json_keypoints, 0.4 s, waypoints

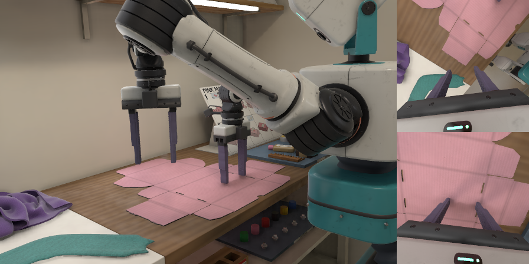R 451 -53 19, 0 0 -100, 1 -100 0, 80. L 419 283 160, 0 1 -100, -73 -69 0, 70. Base. Camera -207 806 380, 67 -72 -20, -74 -67 -4
{"right": {"points": [450.7, -53.0, 139.1, 450.6, -3.1, 19.0, 451.2, -103.3, 19.2]}, "left": {"points": [418.7, 282.0, 279.9, 385.8, 252.0, 159.7, 451.3, 313.7, 160.0]}, "base": [0.0, 0.0, 0.000]}

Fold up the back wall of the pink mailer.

{"right": {"points": [450.8, -53.0, 129.1, 450.7, -3.1, 9.0, 451.2, -103.3, 9.2]}, "base": [-0.2, 0.0, 0.000]}
